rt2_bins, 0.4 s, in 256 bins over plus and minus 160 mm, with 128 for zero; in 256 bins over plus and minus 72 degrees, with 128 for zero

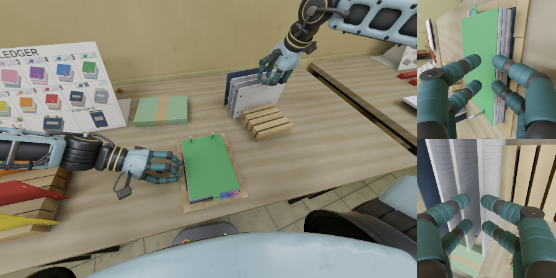R 541 -303 171, 31 5 -95, -94 -15 -32, 12, tips 18 -27 131, 19 1 127, -19 2 127, -19 -27 131. L 305 51 65, -13 -84 -52, -3 53 -85, 12, tips 18 14 131, 19 -14 131, -19 -14 131, -19 14 131. Base. Camera 126 -14 446, 58 -10 -80, -18 -98 0

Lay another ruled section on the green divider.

0 128 128 128 128 128 128 228 128 128 128 128 128 128 128 128 128 128 128 128 128 129 128 128 128 127 228 128 128 128 128 128 128 128 128 128 128 128 128 128 128 128
